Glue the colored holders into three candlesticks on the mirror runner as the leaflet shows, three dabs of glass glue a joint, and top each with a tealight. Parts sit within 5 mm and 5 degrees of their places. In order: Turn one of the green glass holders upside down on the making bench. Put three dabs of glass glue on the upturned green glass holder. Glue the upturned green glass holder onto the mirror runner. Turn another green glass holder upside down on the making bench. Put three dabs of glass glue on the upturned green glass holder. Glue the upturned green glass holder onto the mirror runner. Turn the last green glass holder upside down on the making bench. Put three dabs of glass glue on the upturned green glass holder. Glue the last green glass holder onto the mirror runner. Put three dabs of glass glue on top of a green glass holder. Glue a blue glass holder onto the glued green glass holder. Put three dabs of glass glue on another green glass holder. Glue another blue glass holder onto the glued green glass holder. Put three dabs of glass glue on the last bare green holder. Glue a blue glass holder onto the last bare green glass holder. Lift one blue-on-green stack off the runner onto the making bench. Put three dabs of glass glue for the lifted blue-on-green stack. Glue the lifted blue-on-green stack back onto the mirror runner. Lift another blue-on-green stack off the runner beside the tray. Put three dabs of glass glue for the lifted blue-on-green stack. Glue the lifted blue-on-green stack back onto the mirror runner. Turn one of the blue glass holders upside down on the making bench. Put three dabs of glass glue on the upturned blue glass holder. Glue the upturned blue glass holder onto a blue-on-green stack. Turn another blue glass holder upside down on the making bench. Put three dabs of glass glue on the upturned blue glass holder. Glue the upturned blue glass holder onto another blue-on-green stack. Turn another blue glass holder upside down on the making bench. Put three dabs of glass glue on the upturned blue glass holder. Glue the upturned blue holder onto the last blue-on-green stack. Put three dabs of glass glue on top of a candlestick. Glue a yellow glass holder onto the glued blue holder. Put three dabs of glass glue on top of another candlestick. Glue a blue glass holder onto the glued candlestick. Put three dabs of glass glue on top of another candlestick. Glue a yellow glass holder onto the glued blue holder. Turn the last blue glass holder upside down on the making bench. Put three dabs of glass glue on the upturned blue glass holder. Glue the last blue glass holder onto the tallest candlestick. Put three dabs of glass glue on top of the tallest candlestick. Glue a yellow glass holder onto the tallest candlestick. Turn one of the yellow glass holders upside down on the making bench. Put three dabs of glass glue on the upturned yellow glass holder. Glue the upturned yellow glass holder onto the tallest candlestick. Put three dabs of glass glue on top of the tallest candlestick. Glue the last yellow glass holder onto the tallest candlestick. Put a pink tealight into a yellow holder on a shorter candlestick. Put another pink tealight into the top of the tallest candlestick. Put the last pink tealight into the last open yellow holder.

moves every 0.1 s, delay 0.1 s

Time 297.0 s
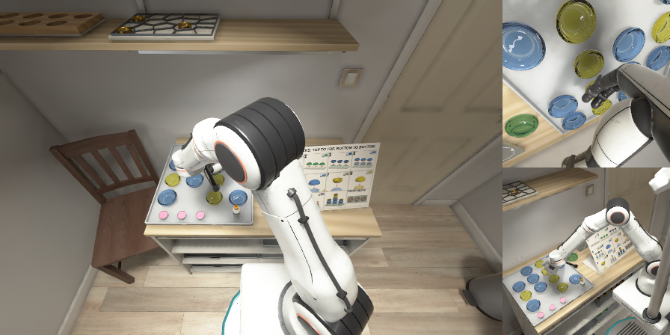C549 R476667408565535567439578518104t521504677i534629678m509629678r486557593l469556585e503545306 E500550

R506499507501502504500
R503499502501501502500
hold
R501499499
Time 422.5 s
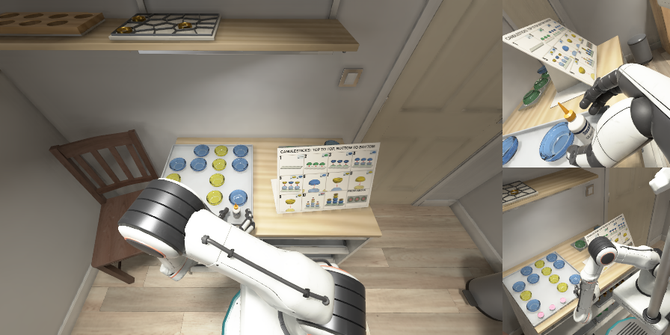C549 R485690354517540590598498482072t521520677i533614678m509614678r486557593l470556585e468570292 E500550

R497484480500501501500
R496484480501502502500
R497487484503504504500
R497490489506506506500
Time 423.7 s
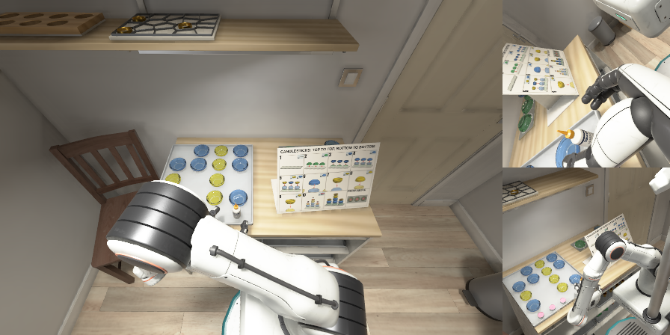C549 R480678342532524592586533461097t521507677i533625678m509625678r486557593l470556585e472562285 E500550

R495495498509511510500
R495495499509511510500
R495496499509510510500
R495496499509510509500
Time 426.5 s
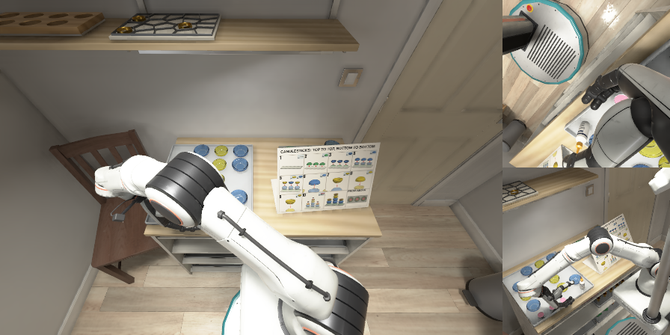C549 R451667340597523499477597493097t521507677i533625678m509625678r486557593l470556585e475568304 E500550

R486496508506515504500
R486496508506515504500
R488496507505514504500
R491497506504511503500
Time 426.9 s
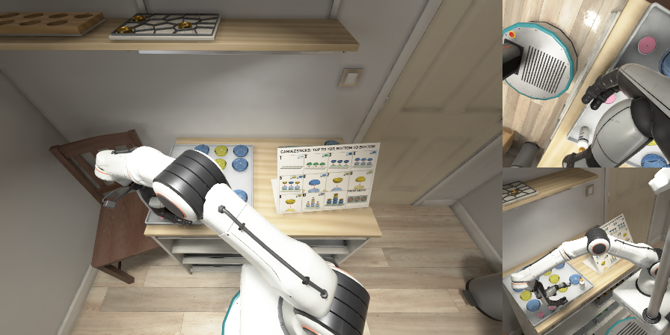C549 R444666343593530479471595508097t521507677i533625678m509625678r486557593l470556585e475572308 E500550

R494497504503508502500
R497498502502505501500
hold
hold
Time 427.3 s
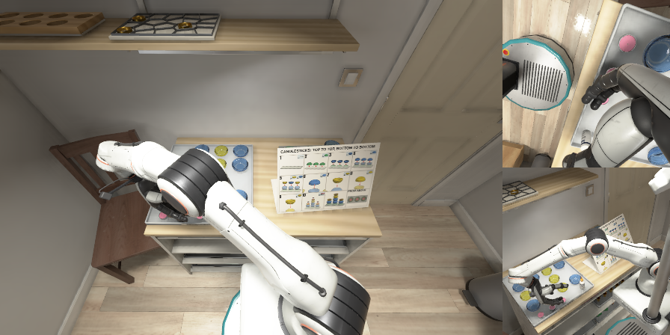C549 R440666344589534469470594516097t521507677i533625678m509625678r486557593l470556585e475573311 E500550

R501499499
hold
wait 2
R500499501501502501500
R498498504501504501500
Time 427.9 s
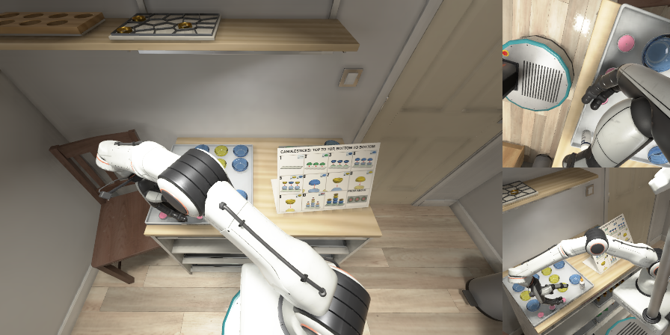C549 R440666344588534469469594517097t521507677i533625678m509625678r486557593l470556585e475573311 E500550

R494496508502508501500
R491496511504512502500
R489495513505515503500
R489495514505516503500
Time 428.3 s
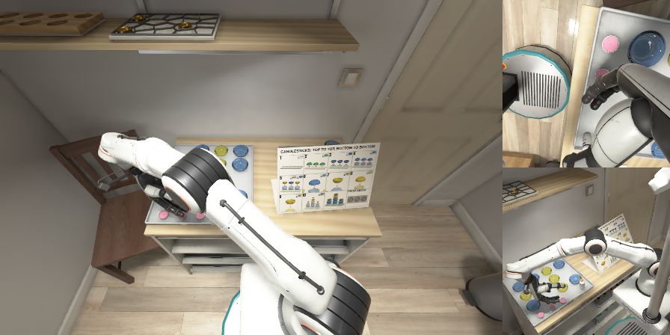C549 R436665348582538458470592525097t521507677i533625678m509625678r486557593l470556585e476575313 E500550

R489494515505516503500
R489494515505516503500
R490495517505517502500
R491495517504517502500
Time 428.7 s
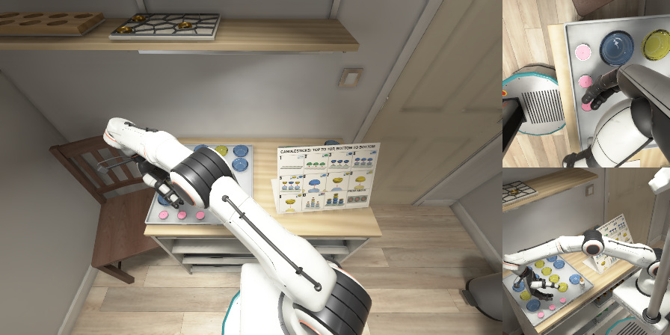C549 R430663354568545442474588539097t521507677i533625678m509625678r486557593l470556585e477579318 E500550

R492495518505517502500
R494495518505517502500
R495496519505517501500
R495496520505517501500
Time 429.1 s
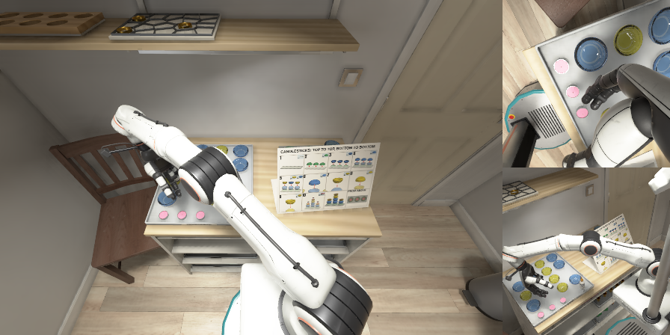C549 R425662362550551430484585550097t521507677i533625678m509625678r486557593l470556585e478584323 E500550

R496496520505517501500
R497497520505516500500
R499497520505516500500
R501499520506517500500
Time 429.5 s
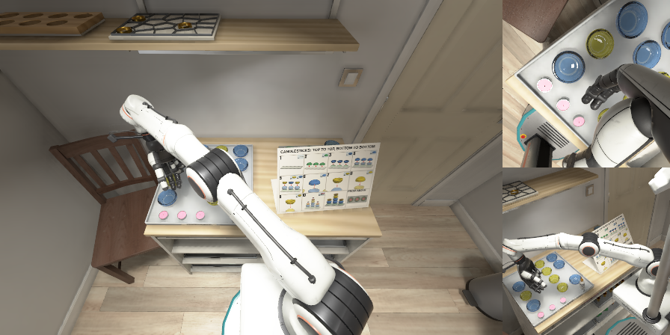C549 R422661371531557424498581559097t521507677i533625678m509625678r486557593l470556585e480590327 E500550

R502499520506516499500
R503500521506516498500
R504501522507516498500
R505501521507516498500
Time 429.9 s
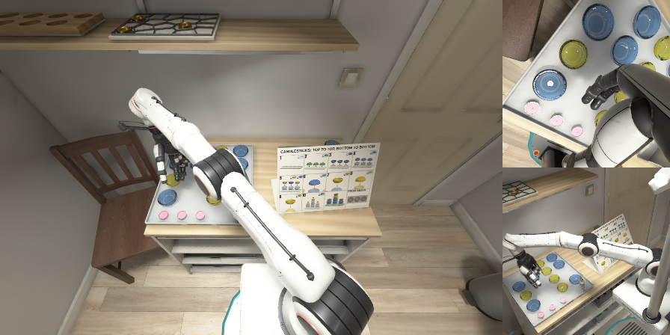C549 R422661380513563424515575565097t521507677i533625678m509625678r486557593l470556585e482593331 E500550

R506502521507516498500
R507504521508515497500
R507504521509514496500
R508505521509514495500
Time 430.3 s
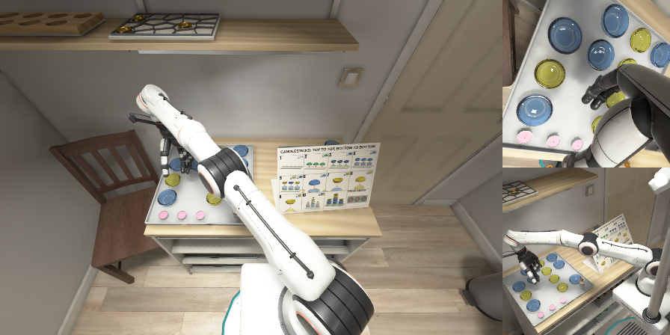C549 R423663391499571430534566567097t521507677i533625678m509625678r486557593l470556585e484595333 E500550

R510506522510514495500
R511507521510513495500
R510506520511512494500
R509507519512511494500
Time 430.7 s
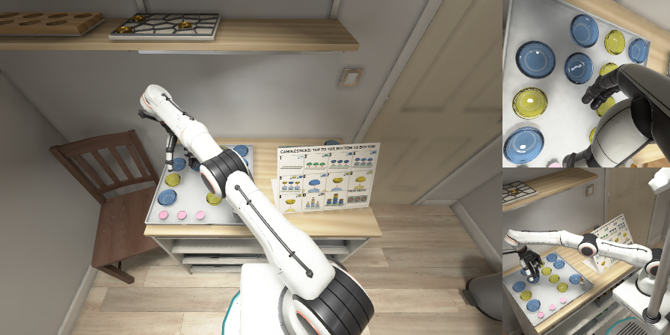C549 R426667401491581442553553566097t521507677i533625678m509625678r486557593l470556585e485597334 E500550

R509507518513511494500
R509505517513510494500
R508505517514509494500
R508505517515507494500
